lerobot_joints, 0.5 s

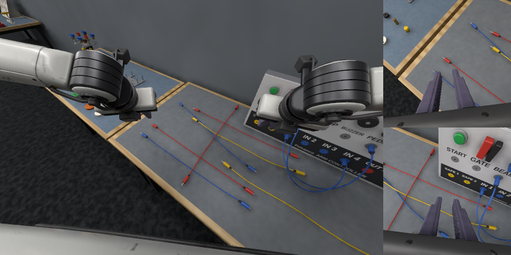R joints 115 47 -110 132 -111 83 -80, 463 -203 182, 53 -13 -84, -24 -97 0, 24. L joints 120 46 -116 132 -110 79 -79, 463 204 182, 53 14 -84, 24 -97 0, 24. Torso joints 383. Base. Head 6 50. Camera 147 8 508, 65 7 -76, 10 -99 0
{"right_j1.pos": 114.6, "right_j2.pos": 47.2, "right_j3.pos": -109.5, "right_j4.pos": 131.5, "right_j5.pos": -111.4, "right_j6.pos": 82.8, "right_j7.pos": -80.0, "right_grip.pos": 18, "left_j1.pos": 120.2, "left_j2.pos": 45.6, "left_j3.pos": -115.7, "left_j4.pos": 131.6, "left_j5.pos": -110.2, "left_j6.pos": 78.9, "left_j7.pos": -78.7, "left_grip.pos": 18, "t1.pos": 382.6, "forward.pos": 0.0, "left.pos": 0.0, "turn_left.pos": 0.0, "pan.pos": 5.8, "tilt.pos": 49.5}

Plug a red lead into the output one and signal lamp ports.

{"right_j1.pos": 114.6, "right_j2.pos": 47.2, "right_j3.pos": -109.5, "right_j4.pos": 131.5, "right_j5.pos": -111.5, "right_j6.pos": 82.7, "right_j7.pos": -80.0, "right_grip.pos": 18, "left_j1.pos": 120.2, "left_j2.pos": 45.6, "left_j3.pos": -115.7, "left_j4.pos": 131.6, "left_j5.pos": -110.2, "left_j6.pos": 78.9, "left_j7.pos": -78.7, "left_grip.pos": 18, "t1.pos": 382.6, "forward.pos": 0.0, "left.pos": 0.0, "turn_left.pos": 3.0, "pan.pos": 5.8, "tilt.pos": 49.5}
